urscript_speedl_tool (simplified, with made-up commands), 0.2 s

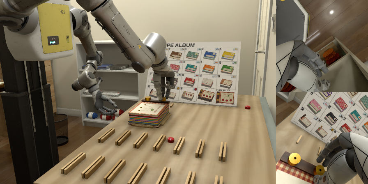R 89 273 974, 1 100 -1, 48 1 88, 28, tips 15 29 134, 26 73 135, 7 72 135, -11 44 70. L -150 446 1364, 87 34 -34, 32 -94 -12, 14, tips 16 -36 134, 25 -66 136, 6 -66 135, -11 -67 131. Base. Camera 1198, -1 25 97, 100 4 0

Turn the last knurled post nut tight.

right: speedl(in_tool([-0.001, 0.002, -0.002, -0.03, -0.02, -2.03]), a=5)
right: rq_move(187)
right: set_thumb([0.000, 0.000, 0.000])
right: set_index([0.000, 0.000, 0.000])
right: set_middle([0.000, 0.000, 0.000])
right: set_ring([0.000, 0.000, 0.000])
left: speedl(in_tool([0.000, 0.000, 0.000, 0.00, 0.00, 0.00]), a=5)
left: rq_move(220)
left: set_thumb([0.000, 0.000, 0.000])
left: set_index([0.000, 0.000, 0.000])
left: set_middle([0.000, 0.000, 0.000])
left: set_ring([0.000, 0.000, 0.000])
set_base([0.000, 0.000, 0.00])
